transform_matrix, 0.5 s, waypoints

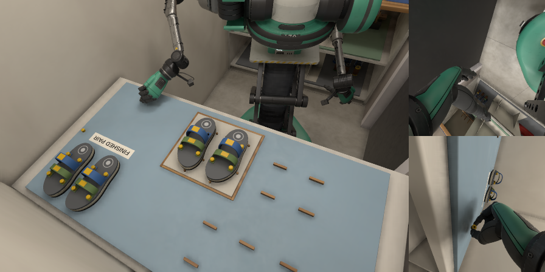R 314 -560 871, -2 -85 -53, 100 -1 -1, 2, tips 15 35 124, 16 59 125, 7 44 64, -10 42 58, -21 41 53. L 11 275 653, -77 -19 -61, -25 -78 57, 96, tips 15 12 123, 21 -106 124, 4 -106 125, -13 -107 122, -28 -104 102. Base. Camera 969 -100 1596, -55 -19 -81, -18 98 -10
right matrix: 0.002 1.000 -0.015 0.314 0.532 -0.014 -0.846 -0.560 -0.846 -0.006 -0.532 0.871; gripper: 0.002; thumb: 0.015 0.035 0.124; index: 0.016 0.059 0.125; middle: 0.007 0.044 0.064; ring: -0.010 0.042 0.058; little: -0.021 0.041 0.053
left matrix: 0.588 -0.254 -0.768 0.011 -0.590 -0.784 -0.192 0.275 -0.553 0.566 -0.611 0.653; gripper: 0.096; thumb: 0.015 0.012 0.123; index: 0.021 -0.106 0.124; middle: 0.004 -0.106 0.125; ring: -0.013 -0.107 0.122; little: -0.028 -0.104 0.102
base: 0.000 0.000 0.000

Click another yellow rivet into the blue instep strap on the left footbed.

right matrix: 0.002 1.000 -0.015 0.311 0.357 -0.015 -0.934 -0.559 -0.934 -0.004 -0.357 0.867; gripper: 0.000; thumb: 0.016 0.040 0.122; index: 0.017 0.053 0.123; ring: -0.011 0.042 0.058
